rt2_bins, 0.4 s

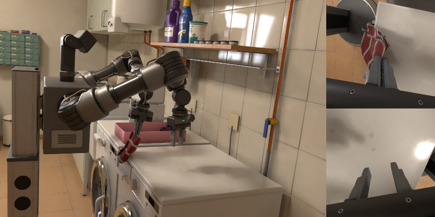R 514 -178 974, 0 0 -100, -90 -43 -1, 40. L 388 35 959, -16 0 -99, 99 1 -16, 3. Base. Camera -46 -1429 1375, 35 92 -18, 94 -34 8

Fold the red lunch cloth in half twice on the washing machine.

0 128 128 128 128 128 128 162 150 128 119 128 131 128 249 128 128 128
